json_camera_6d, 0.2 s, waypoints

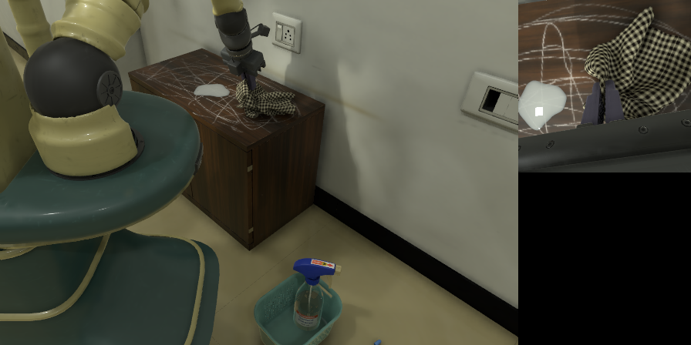R -25 -253 1116, 19 51 84, 80 42 -43, 5. Camera 973, 0 -78 -63
{"arm": {"position": [-0.025, -0.253, 1.116], "rotation": [0.573, -0.750, 0.329, 0.798, 0.420, -0.432], "gripper": 0.005}}

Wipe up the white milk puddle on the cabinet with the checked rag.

{"arm": {"position": [-0.066, -0.255, 1.145], "rotation": [0.545, -0.763, 0.348, 0.826, 0.417, -0.379], "gripper": 0.007}}
